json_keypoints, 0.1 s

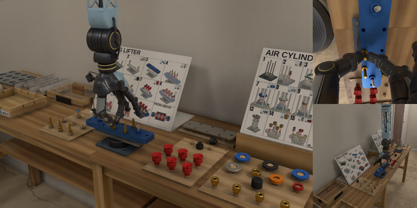R 585 1 890, 7 -2 -100, 99 -12 7, 3, tips 0 -14 175, 30 101 174, 0 12 178, -30 95 176. Base. Camera -279 -722 1381, 79 50 -36, 53 -85 -1
{"arm": {"points": [576.9, 2.7, 1009.7, 573.5, 1.9, 889.2, 596.1, -0.8, 890.7], "thumb": [0.0, -14.2, 175.3], "index": [30.3, 100.6, 174.3], "middle": [0.0, 11.9, 177.6], "ring": [-30.3, 94.6, 176.2]}, "base": [0.0, 0.0, 0.000]}

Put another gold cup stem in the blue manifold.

{"arm": {"points": [576.9, 2.7, 1009.3, 572.7, 2.1, 888.8, 596.9, -0.9, 890.4], "thumb": [0.0, -15.2, 175.3], "index": [30.3, 100.3, 174.4], "middle": [0.0, 13.1, 177.7], "ring": [-30.3, 94.2, 176.3]}}
